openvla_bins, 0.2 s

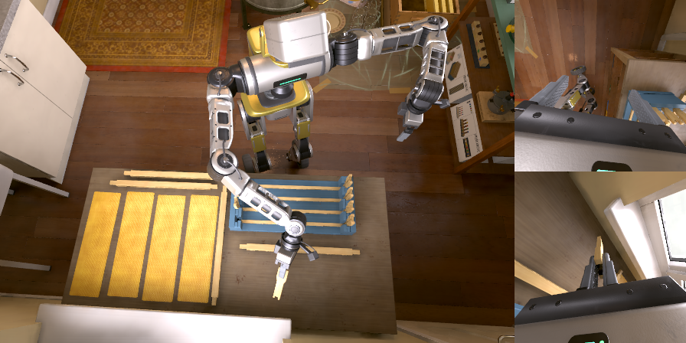R 87 344 1071, -16 88 45, -41 36 -84, 10. L 524 -173 1139, 4 33 94, -22 92 -31, 110. Base. Camera 1293, -5 -33 -94

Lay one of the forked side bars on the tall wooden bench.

142 144 141 114 108 111 0 128 128 128 128 128 128 255 128 128 128
